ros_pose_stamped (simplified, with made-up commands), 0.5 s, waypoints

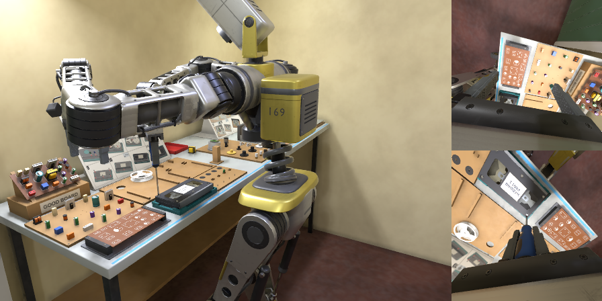R 319 149 966, 0 0 -100, -81 59 0, 25. L 324 375 1042, 0 0 -100, 100 0 0, 110. Base. Camera -421 881 1304, 52 -80 -30, -84 -54 -2
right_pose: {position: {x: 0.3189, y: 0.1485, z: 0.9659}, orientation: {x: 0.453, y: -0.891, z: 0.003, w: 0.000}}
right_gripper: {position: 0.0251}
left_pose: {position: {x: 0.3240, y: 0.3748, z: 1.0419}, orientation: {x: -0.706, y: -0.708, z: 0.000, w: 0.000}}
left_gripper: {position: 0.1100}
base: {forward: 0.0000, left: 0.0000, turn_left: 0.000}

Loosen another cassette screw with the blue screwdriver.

right_pose: {position: {x: 0.3199, y: 0.1463, z: 0.9667}, orientation: {x: -0.117, y: -0.993, z: 0.000, w: 0.000}}
right_gripper: {position: 0.0003}
left_pose: {position: {x: 0.3236, y: 0.3752, z: 1.0423}, orientation: {x: -0.706, y: -0.708, z: 0.001, w: 0.002}}
base: {forward: 0.0003, left: 0.0000, turn_left: 0.000}
